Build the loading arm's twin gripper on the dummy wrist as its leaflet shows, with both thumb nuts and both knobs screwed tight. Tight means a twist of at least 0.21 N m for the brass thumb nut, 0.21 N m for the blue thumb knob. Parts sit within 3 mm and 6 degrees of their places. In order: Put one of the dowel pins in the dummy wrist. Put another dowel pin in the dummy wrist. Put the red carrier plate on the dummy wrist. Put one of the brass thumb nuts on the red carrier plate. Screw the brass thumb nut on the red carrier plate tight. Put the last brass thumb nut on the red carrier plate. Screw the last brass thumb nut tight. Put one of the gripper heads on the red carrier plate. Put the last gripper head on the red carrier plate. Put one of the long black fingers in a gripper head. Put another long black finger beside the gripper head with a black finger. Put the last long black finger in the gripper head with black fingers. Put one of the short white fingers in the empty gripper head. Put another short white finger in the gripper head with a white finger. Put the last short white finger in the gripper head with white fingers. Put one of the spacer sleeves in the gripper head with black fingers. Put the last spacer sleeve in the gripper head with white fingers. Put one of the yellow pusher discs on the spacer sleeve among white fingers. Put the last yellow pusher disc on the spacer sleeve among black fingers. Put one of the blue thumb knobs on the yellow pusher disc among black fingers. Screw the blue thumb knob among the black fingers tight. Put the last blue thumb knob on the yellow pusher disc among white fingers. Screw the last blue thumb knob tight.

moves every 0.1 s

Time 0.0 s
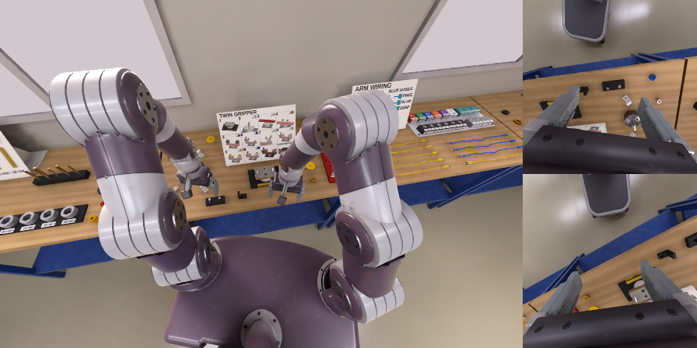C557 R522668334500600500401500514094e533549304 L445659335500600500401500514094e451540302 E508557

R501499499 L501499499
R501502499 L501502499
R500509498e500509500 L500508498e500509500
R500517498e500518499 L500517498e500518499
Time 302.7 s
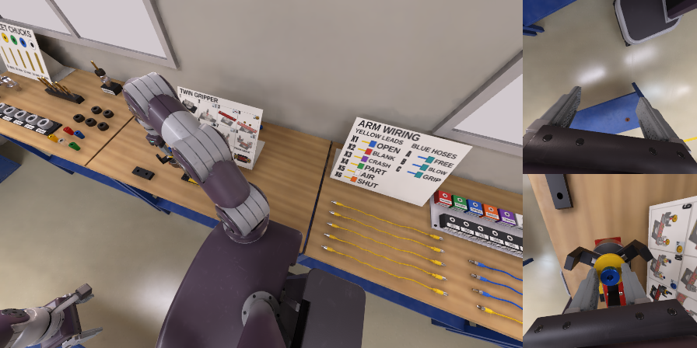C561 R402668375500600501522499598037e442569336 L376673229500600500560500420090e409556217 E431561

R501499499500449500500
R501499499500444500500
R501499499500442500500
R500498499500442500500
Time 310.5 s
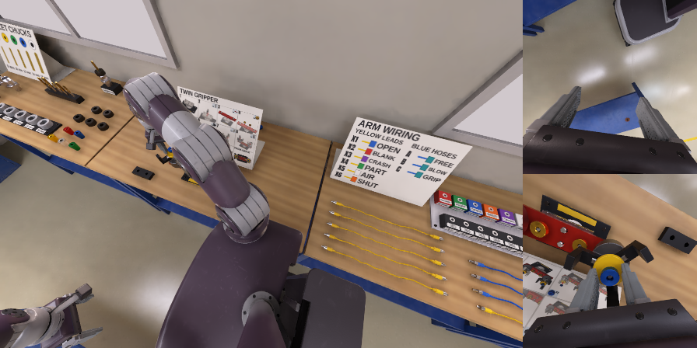C561 R402669375499600500406499467037e442570336 L376673229500600500560500420090e409556217 E431561

R501499499501442500500
R501499499500443499500
R501499499500443499500
R500499499500442500500
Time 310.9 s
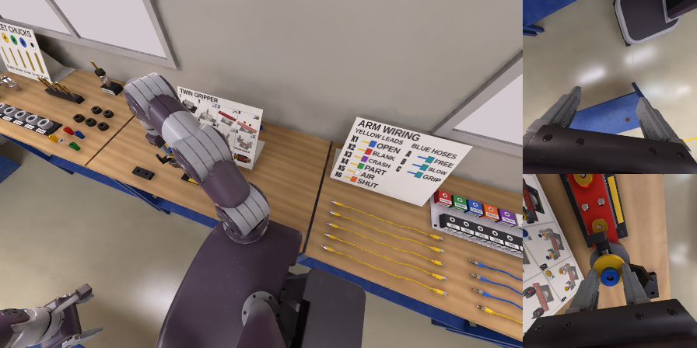C561 R402669375500600500465500406037e442570336 L376673229500600500560500420090e409556217 E431561

R500498499500442500500
R501498499501442500500
R501499499501442500500
R501499499500442500500
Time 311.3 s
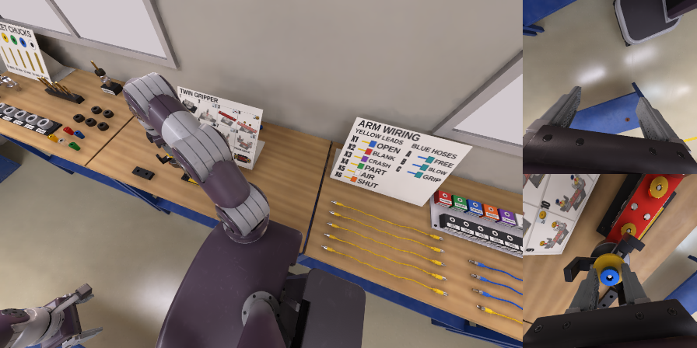C561 R402669375500600500548500412037e442570336 L376673229500600500560500420090e409556217 E431561

R501499499500441500500
R501499499500442500500
R501499499501444500500
R500499499501449500500
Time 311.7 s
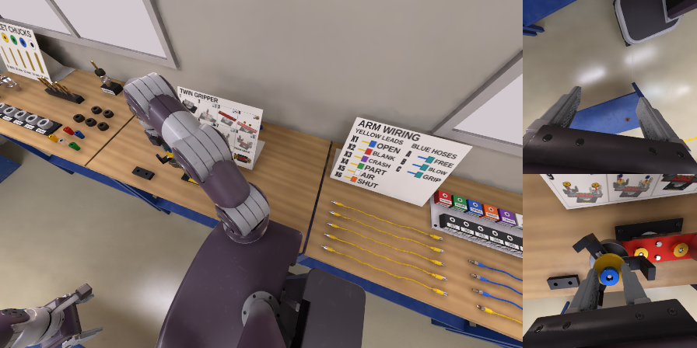C561 R402669375500600500598500481037e442570336 L376673229500600500560500420090e409556217 E431561

R500499499500459500462
R501499499500476500500
hold
R501499499500499500500
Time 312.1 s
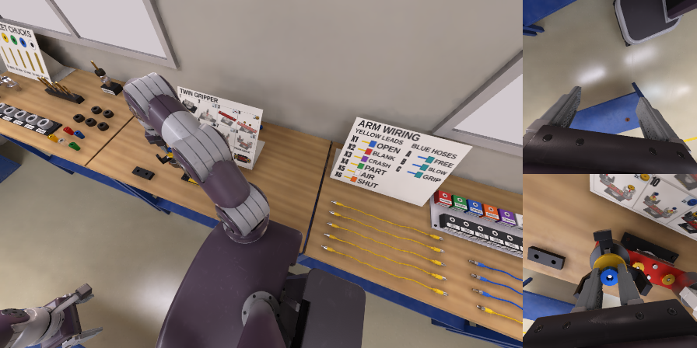C561 R402669375500600500598500520027e442570336 L376673229500600500560500420090e409556217 E431561

hold
hold
R501499499500517500500
R501499499500535500500
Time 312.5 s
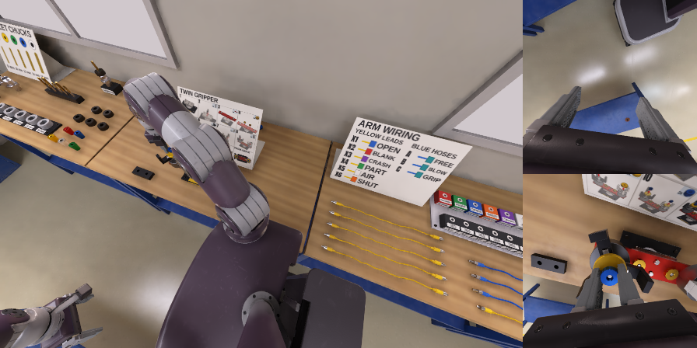C561 R402669375500600500600500503027e442570336 L376673229500600500560500420090e409556217 E431561

R501499499500547500500
R501499499500554500500
R501499499500557500500
R501499499500558500500
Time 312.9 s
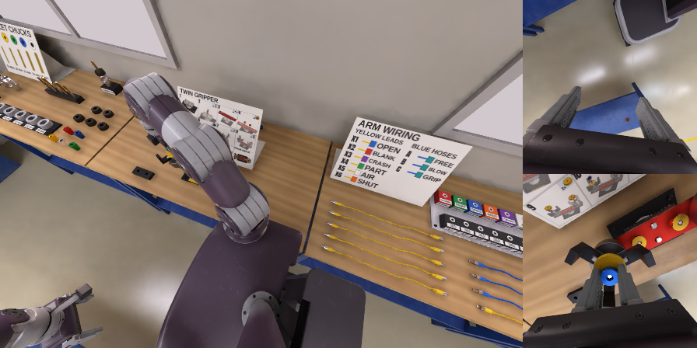C561 R402669375500600500571500429027e442570336 L376673229500600500560500420090e409556217 E431561

R501499499500558500500
R501499499500557500500
R502499499500557501500
R502499499500559501500
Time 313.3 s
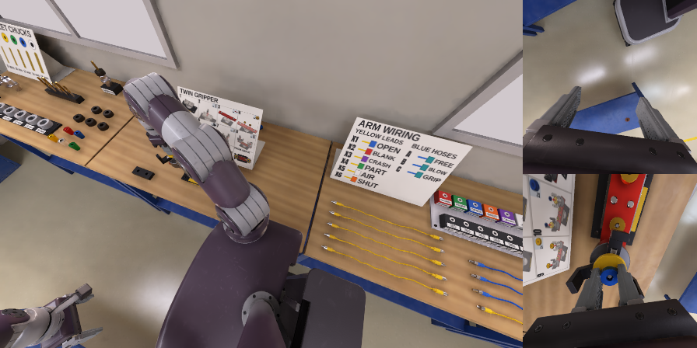C561 R402669375500600500492500400027e442570336 L376673229500600500560500420090e410556217 E431561

R501499499500558500500
R501499498500558500500
R501499498500559500500
R501499498500558500500
